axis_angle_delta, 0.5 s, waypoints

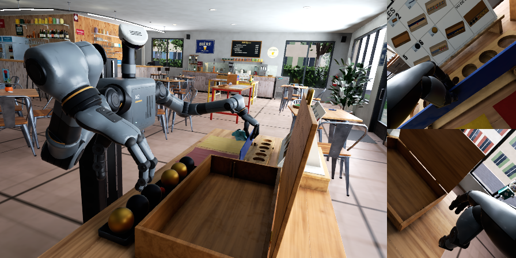R 420 -640 284, 1 0 -100, 98 18 1, 69, tips 16 4 124, 27 89 125, 6 90 124, -16 90 121. L 607 371 105, 0 0 -100, -99 11 0, 0, tips 16 -38 124, 24 -54 125, 6 -54 124, -13 -54 122. Base. Camera 658 -1013 495, -26 93 -26, 96 29 6

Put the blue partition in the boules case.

right position: 0.0 0.0 0.0; gripper: 6.9; thumb: 0.0 0.0 0.0; index: 0.0 0.0 0.0; middle: 0.0 0.0 0.0; ring: 0.0 0.0 0.0
left position: 0.1 -0.7 9.1; thumb: 0.6 -3.9 -2.1; index: -0.2 2.4 -1.2; middle: 0.0 0.8 -0.5; ring: 0.1 0.7 -0.3
